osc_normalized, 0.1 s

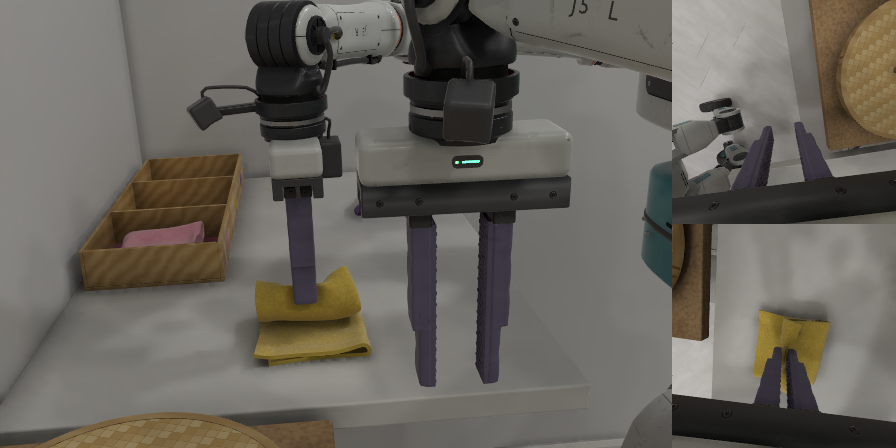R 532 -27 62, -1 0 -100, 1 -100 0, 8. L 429 222 111, 0 0 -100, 100 -4 0, 32. Base. Camera 532 649 373, -5 -94 -34, -100 7 -5

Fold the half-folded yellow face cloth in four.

[-0.002, 0.035, -0.058, 0.000, 0.000, 0.000, 0.44, 0.000, 0.000, 0.000, 0.000, 0.000, 0.000, 0.51, 0.000, 0.000, 0.000]
